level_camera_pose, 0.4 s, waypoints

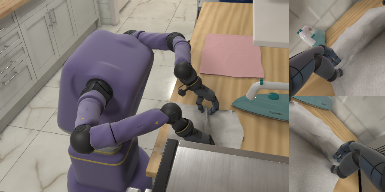R 148 816 733, 1 100 0, 97 -1 -25, 18, tips 17 24 104, 26 58 106, 7 58 106. L 204 816 953, 1 100 0, -97 1 25, 18, tips 17 -26 104, 26 -60 106, 7 -60 106. Camera 1730, -4 61 79, 100 6 0
R537704433501600500597499475018t500500500i500500500m500500500 L551704488501600500403501525018t500500500i500500500m500500500

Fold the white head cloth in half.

R537705433500600500597500475028t500497501i500502501m500504501 L551705488501600501403501525027t500505501i500501500m500501500
